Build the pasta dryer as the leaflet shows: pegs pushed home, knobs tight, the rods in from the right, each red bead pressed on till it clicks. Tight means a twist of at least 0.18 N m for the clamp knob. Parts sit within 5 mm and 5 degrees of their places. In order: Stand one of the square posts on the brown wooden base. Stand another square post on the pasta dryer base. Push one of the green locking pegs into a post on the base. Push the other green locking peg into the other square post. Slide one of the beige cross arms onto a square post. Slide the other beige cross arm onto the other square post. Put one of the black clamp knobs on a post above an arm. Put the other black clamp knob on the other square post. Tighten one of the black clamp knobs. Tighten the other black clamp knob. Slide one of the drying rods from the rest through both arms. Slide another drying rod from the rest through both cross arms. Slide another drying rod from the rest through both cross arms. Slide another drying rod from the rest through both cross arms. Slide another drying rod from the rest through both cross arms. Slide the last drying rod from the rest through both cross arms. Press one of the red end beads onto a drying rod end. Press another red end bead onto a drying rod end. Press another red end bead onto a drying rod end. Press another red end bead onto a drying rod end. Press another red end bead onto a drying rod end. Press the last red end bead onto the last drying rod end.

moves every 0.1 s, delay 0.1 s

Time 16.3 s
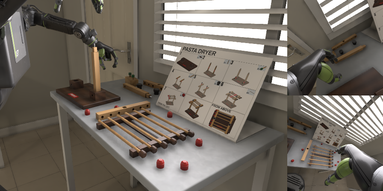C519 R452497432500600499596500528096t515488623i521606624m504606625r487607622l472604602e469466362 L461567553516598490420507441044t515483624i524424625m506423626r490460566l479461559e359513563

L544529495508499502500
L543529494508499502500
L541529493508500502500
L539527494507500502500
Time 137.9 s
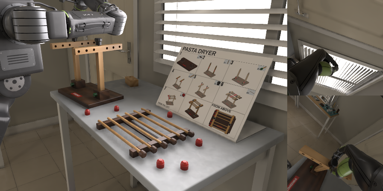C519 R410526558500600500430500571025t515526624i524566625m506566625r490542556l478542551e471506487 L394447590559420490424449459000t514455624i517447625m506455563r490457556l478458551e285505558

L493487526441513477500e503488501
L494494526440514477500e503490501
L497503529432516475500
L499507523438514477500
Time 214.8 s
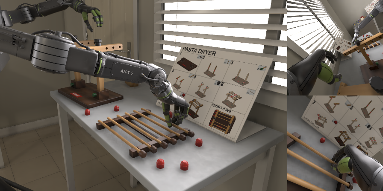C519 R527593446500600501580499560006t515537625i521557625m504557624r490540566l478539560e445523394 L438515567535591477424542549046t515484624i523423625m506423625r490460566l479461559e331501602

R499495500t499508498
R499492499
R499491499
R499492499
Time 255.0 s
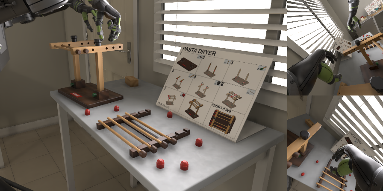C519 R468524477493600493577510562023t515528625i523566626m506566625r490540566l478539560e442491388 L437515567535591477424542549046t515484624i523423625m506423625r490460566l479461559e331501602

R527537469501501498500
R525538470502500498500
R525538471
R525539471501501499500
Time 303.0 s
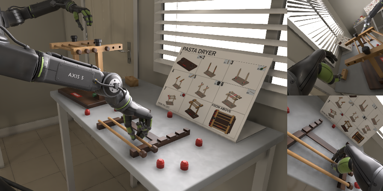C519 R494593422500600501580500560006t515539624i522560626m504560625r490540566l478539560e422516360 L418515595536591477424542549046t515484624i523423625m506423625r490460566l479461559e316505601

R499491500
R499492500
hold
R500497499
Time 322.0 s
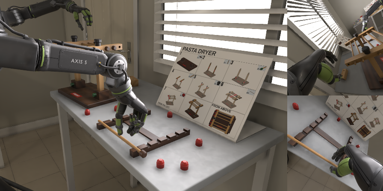C519 R487586415479597485577526559022t515528624i523565625m506565625r490540566l478539560e423514360 L418515595536591477424542549046t515484624i523423625m506423625r490460566l479461559e316505601

hold
hold
R499499500
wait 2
R498507499
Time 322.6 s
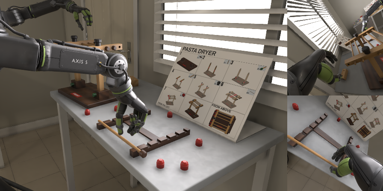C519 R487586416479597485577526559022t515528624i523565625m506565625r490540566l478539560e423514360 L418515595536591477424542549046t515484624i523423625m506423625r490460566l479461559e316505601

R497515499501500500500
R498517499
R499515499
R499508499
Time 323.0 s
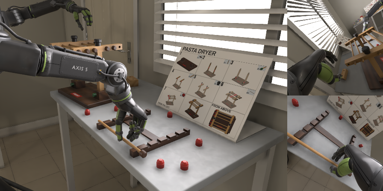C519 R487593416479597486577525559022t515528624i523565625m506565625r490540566l478539560e424516361 L418515595536591477424542549046t515484624i523423625m506423625r490460566l479461559e316505601

R499502499
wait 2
Rt500505500i498498500m499497500
Rt500503501i499498500
Rt500504500i499498500m499497499
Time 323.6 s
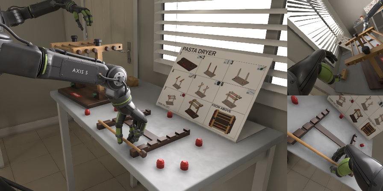C519 R487594416479597486577525559019t515530625i522564625m505564625r490540566l478539560e424516361 L418515595536591477424542549046t515484624i523423625m506423625r490460566l479461559e316505601

Rt500505500i500498500m499496499
Rt500506499i500498500
Rt501506500i500498500m499497500
Rt501505500i500497500m500496499
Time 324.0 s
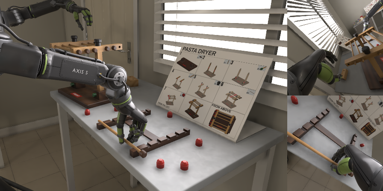C519 R487594416479597486577525559010t515536624i522562625m504560625r490540566l478539560e424516361 L418515595536591477424542549046t515484624i523423625m506423625r490460566l479461559e316505601

Rt501505499m499496499
Rt501508498i499497499m500496498
Rt500508498i499496499
Rt500509498
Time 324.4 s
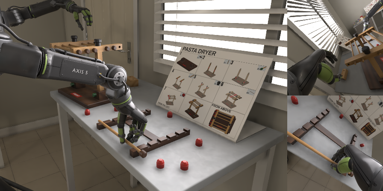C519 R487594416479597486577525559006t515538625i521559625m503559625r490540566l478539560e424516361 L418515595536591477424542549046t515484624i523423625m506423625r490460566l479461559e316505601

Rt499509497
Rt499507498
R499496500
R500492500
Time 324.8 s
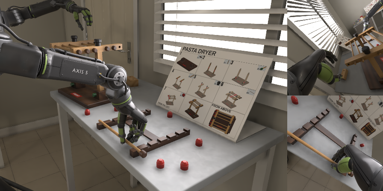C519 R486594416479597486577525559006t515538625i521559626m504559625r490540566l478539560e424516361 L418515595536591477424542549046t515484624i523423625m506423625r490460566l479461559e316505601

R500491499
R499492499
hold
hold
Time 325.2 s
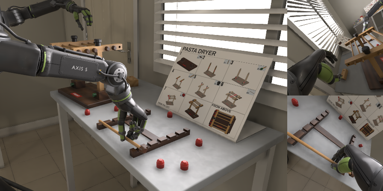C519 R487591416479597486577525559006t515538625i521559626m504559624r490540566l478539560e423515361 L418515595536591477424542549046t515484624i523423625m506423625r490460566l479461559e316505601

hold
R499488501
R500477503
R504469514501500499500
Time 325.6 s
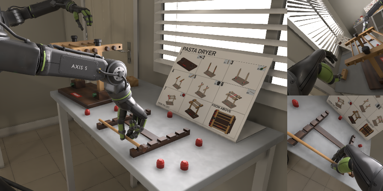C519 R487587416479597486577525559006t515538625i521559626m504559624r490540566l478539560e423514360 L418515595535591477424542549046t515484624i523423625m506423625r490460566l479461559e316505601

R507467526503499498500e512492509
R510467537503498498500e517493515
R512468542503498497500e520495519
R512471545504498497500
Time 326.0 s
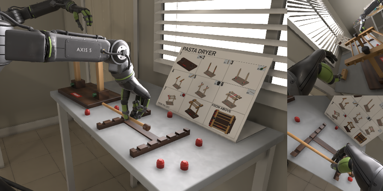C519 R490574429482598489576521561006t515538625i521559626m504559624r490540566l478539560e429512366 L418515595535591477424542549046t515484624i523423625m506423625r490460566l479461559e316505601

R512471544504499497500
R512470544504499497500
R512470544503498497500
R512471544503498497500
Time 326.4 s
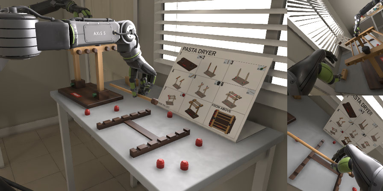C519 R496561448486599494576514564006t515538625i521559626m504559624r490540566l478539560e438510377 L418515595535591477424542549046t515484624i523423625m506423625r490460566l479461559e316505601

R512471544504498497500
R512471543504498497500
R512470543504498497500
R511471543504498496500e513487535
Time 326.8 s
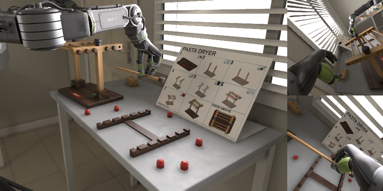C519 R502549468490600498574508567006t515538625i521559626m504559624r490540566l478539560e446506392 L418515595536591477424542549046t515484624i523423625m506423625r490460566l479461559e316505601

R511471543504498496500
R509473541503499497500
R505477538503499498500
R498485530502499498500
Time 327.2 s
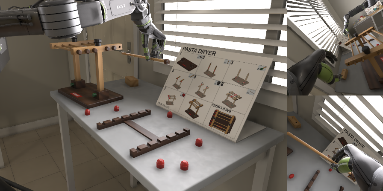C519 R507537487495600503572502569006t515538625i521559626m504559624r490540566l478539560e450501408 L418515595536591477424542549046t515484624i523423625m506423625r490460566l479461559e316505601

R492493519
R493497508501500499500
hold
hold
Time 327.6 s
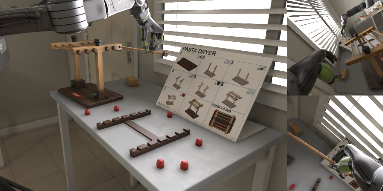C519 R505534495496600504572500569006t515538625i521559626m504559624r490540566l478539560e450500411 L418515595536591477424542549046t515484624i523423625m506423625r490460566l479461559e316505601

hold
hold
hold
hold
hold
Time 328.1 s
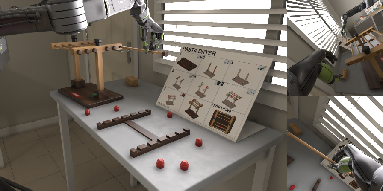C519 R505535495496600505572500569006t515538625i521559626m504559624r490540566l478539560e450501411 L418515595536591477424542549046t515484624i523423625m506423625r490460566l479461559e316505601

R499499497
hold
hold
hold
R495499501
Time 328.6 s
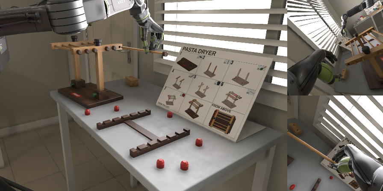C519 R505535495496600505572500569006t515538625i521559626m504559624r490540566l478539560e450501411 L418515595536591477424542549046t515484624i523423625m506423625r490460566l479461559e316505601

R491499503
R492499504
R494499503
R495499503
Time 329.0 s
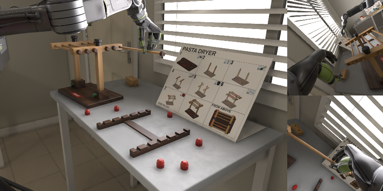C519 R502535497496600505572500569006t515538625i521559626m504559624r490540566l478539560e450500411 L418515595536591477424542549046t515484624i523423625m506423625r490460566l479461559e316505601

R495499503
R497499502
hold
hold
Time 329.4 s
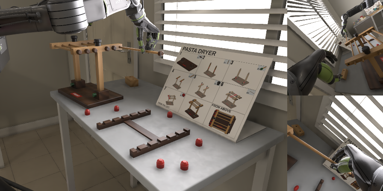C519 R501535498496600504572500569006t515538625i521559626m504559624r490540566l478539560e451500411 L418515595536591477424542549046t515484624i523423625m506423625r490460566l479461559e316505601

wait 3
R494499504
R489499511
R486499515500499500500e501495511
R484499517
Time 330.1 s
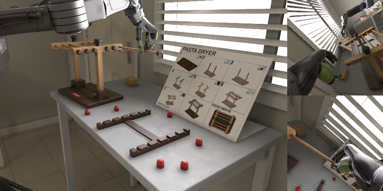C519 R498535501496600505572500570006t515538625i521559626m504559624r490540566l478539560e451500414 L418515595536591477424542549046t515484624i523423625m506423625r490460566l479461559e316505601

R480498522
R475499526
R474499527
R473499527
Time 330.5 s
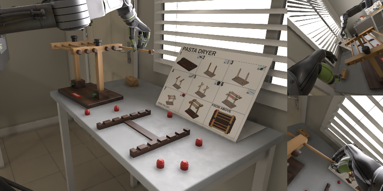C519 R489535512496600504571500570006t515538625i521559626m504559624r490540566l478539560e451498421 L418515595536591477424542549046t515484624i523423625m506423625r490460566l479461559e316505601

R475498525e499496521
R477498523501500500500e498493518
R482498518e498495515
R488499511e499500512
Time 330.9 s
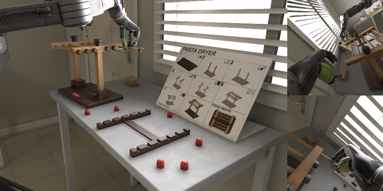C519 R479535523496600505571500570006t515538625i521559626m504559624r490540566l478539560e450496428 L418515595536591477424543549046t515484624i523423625m506423625r490460566l479461559e316505601

R494499504
hold
hold
hold
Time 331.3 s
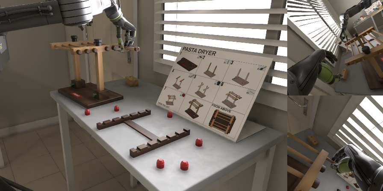C519 R477535525496600505571500570006t515538625i521559626m504559624r490540566l478539560e450496429 L418515595536591477424542549046t515484624i523423625m506423625r490460566l479461559e316505601

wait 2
R499499499t499501499i500497499m500497499
Rt500501500i500499500m500499500
R499499499t500499500i500501500m500501500
R499497499t500498500i500504500m500504500
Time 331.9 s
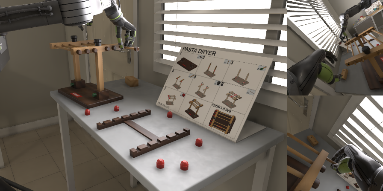C519 R477535526496600505571500570007t514536625i521559626m504558624r490540566l478539560e450496429 L418515595536591477424542549046t515484624i523423625m506423625r490460566l479461559e316505601

R499489498t500496500i499506500m499506500
R499481498t500491499i501507500m501508501
R491477506502500497500t500493499i502503500m502504501
R481477516504501494500m502500501
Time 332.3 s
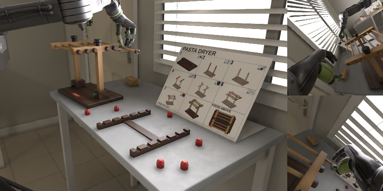C519 R476530526496600505572499570021t514530625i521566626m504566625r490540566l478539560e450493430 L418515595536591477424542549046t515484624i523423625m506423625r490460566l479461559e316505601

R472484526505502491500t501499500m502499500
R466494533506502489500i501499500e493489526
R464500534506502489500
R467503529506502490500
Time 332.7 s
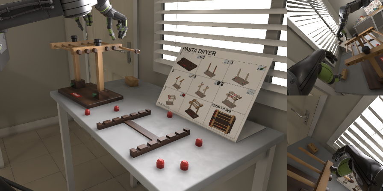C519 R464525539510599513572484568022t515528625i523565626m506565625r490540566l478539560e447489440 L418515595536591477424542549046t515484624i523423625m506423625r490460566l479461559e316505601

R477509516504501493500
R489513504
R496509498
hold
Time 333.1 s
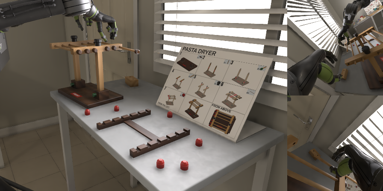C519 R456529545518597517571475566022t515528625i524565625m506565625r490540566l478539560e446491444 L418515595536591477424543549046t515484624i523423625m506423625r490460566l479461559e316505601

hold
hold
hold
hold
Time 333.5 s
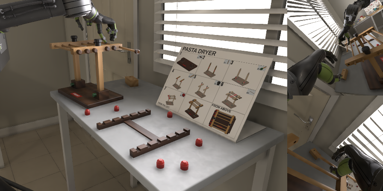C519 R456530545518597517571475566022t515528625i524565625m506565625r490540566l478539560e446491444 L418515595536591477424542549046t515484624i523423625m506423625r490460566l479461559e316505601

R501504499
R501509500
R501511500
R501509500
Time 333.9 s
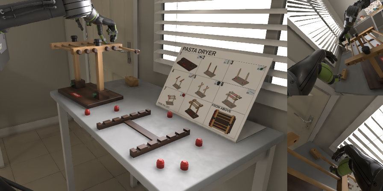C519 R457532546518597517571475566022t515528625i524565625m506565625r490540566l478539560e446493445 L418515595536591477424542549046t515484624i523423625m506423625r490460566l479461559e316505601

R501505500
hold
hold
hold
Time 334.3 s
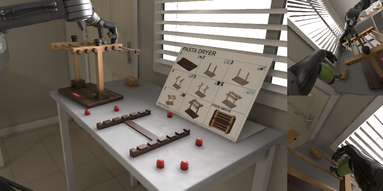C519 R457535546518597517571475566022t515528625i524565625m506565625r490540566l478539560e447494445 L418515595536591477424542549046t515484624i523423625m506423625r490460566l479461559e316505601

R499499498
hold
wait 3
Rt499503501i498498500m499497500
Rt498502501
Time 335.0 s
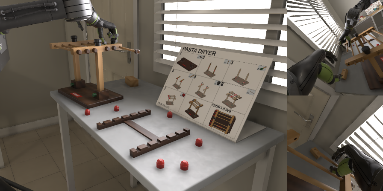C519 R457535546518597517571475566021t515528625i523565626m506565625r490540566l478539560e447494445 L418515595536591477424542549046t515484624i523423625m506423625r490460566l479461559e316505601

R500499499t499504500i499498500m499497500
Rt501507500i500498500m499497500
Rt501507499i500498500m499497499
R499499498t502507499i500498500m499496499
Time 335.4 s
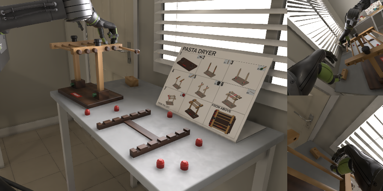C519 R457535546518597517571475566011t515535625i522562626m505560625r490540566l478539560e447494445 L418515595536591477424542549046t515484624i523423625m506423625r490460566l479461559e316505601

Rt501504499i500497500m499496499
Rt501505499
Rt501507498i499496499m500496499
Rt501510497i499495498
Rt500510497i499495498
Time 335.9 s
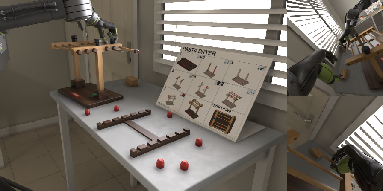C519 R457535546518597517571475566006t515538625i522559626m504559625r490540566l478539560e447494445 L418515595536591477424542549046t515484624i523423625m506423625r490460566l479461559e316505601

hold
R498499499t500510497
R495499504500501499500
R490499509
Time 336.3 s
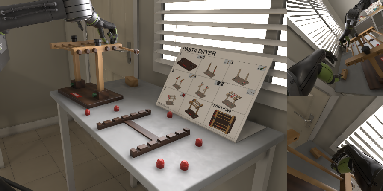C519 R457535547519597517571475565006t515538625i521559625m504559625r490540566l478539560e446494446 L418515595536591477424542549046t515484624i523423625m506423625r490460566l479461559e316505601

R485500514499500499500
R482500517498500498500e489496525
R481500519498500498500e487495526
R483500517499501498500e487497525
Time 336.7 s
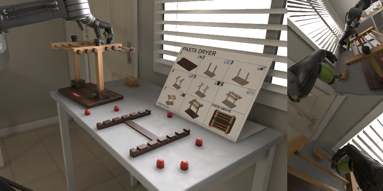C519 R450535555521597514571475566006t514538625i521559625m504559625r490540566l478539560e442492455 L418515595536591477424542549046t515484624i523423625m506423625r490460566l479461559e316505601

R486500513499501499500
R489499510
R494499504
hold
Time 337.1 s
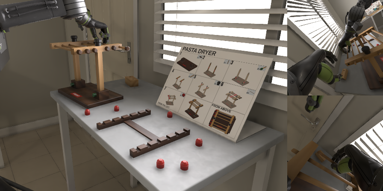C519 R445536560522597513571475566006t514538625i521559625m504559625r490540566l478539560e439492461 L418515595536591477424542549046t515484624i523423625m506423625r490460566l479461559e316505601

R499498498
hold
hold
hold
R496499502500499499500
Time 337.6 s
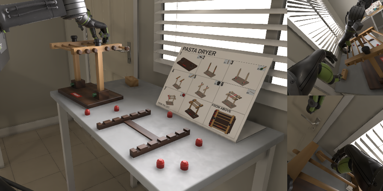C519 R445536559522597513571475566006t514538625i521559625m504559625r490540566l478539560e439492461 L418515595536591477424542549046t515484624i523423625m506423625r490460566l479461559e316505601

R493499505
R492499505
R494499504
R496499502
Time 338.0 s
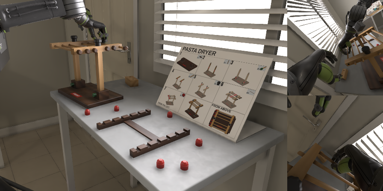C519 R443536562523597513570475566006t514538625i521559625m504559625r490540566l478539560e437492464 L418515595536591477424542549046t515484624i523423625m506423625r490460566l479461559e316505601

hold
hold
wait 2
R495498502
R491498507
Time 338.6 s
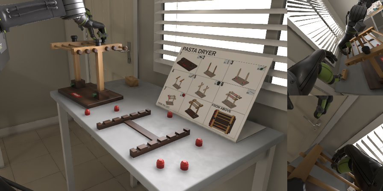C519 R442536563523597513570475566006t514538625i521559625m504559625r490540566l478539560e436493465 L418515595536591477424542549046t515484624i523423625m506423625r490460566l479461559e316505601

R489499510
R488499511
R489499509
R491499506
